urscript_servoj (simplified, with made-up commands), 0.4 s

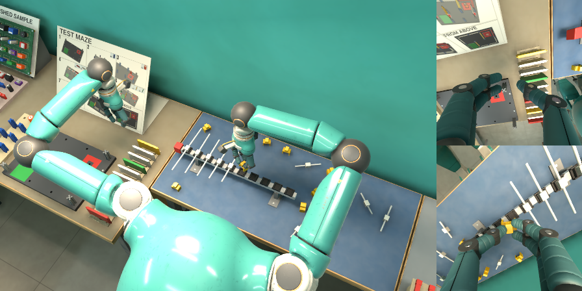R joints 142 40 -81 102 114 -87 36, 406 45 138, -1 0 -100, 56 83 0, 7, tips 0 -12 145, 12 11 147, -12 11 146. L joints 131 123 -82 111 -71 106 -88, 362 487 169, 0 1 -100, -28 -96 -1, 24, tips 0 21 145, 12 -20 146, -12 -20 147. Torso joints 337. Base. Camera -244 -263 1262, 49 30 -82, 45 -89 -5
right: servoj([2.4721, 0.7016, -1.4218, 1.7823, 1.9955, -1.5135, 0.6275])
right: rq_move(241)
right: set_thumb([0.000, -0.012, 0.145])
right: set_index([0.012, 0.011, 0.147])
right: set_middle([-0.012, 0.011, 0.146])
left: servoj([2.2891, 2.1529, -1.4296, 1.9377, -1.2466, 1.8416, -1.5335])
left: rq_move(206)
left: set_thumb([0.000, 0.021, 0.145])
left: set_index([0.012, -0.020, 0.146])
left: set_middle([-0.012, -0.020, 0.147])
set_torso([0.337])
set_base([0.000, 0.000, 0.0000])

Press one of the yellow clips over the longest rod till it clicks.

right: servoj([2.4877, 0.3428, -1.3865, 1.3737, 1.9530, -1.5615, 0.2285])
right: rq_move(255)
right: set_thumb([0.000, -0.003, 0.141])
right: set_index([0.012, 0.004, 0.144])
right: set_middle([-0.012, 0.004, 0.143])
left: servoj([2.2887, 2.1537, -1.4309, 1.9374, -1.2460, 1.8397, -1.5347])
left: rq_move(205)
set_base([0.000, 0.000, 0.0001])
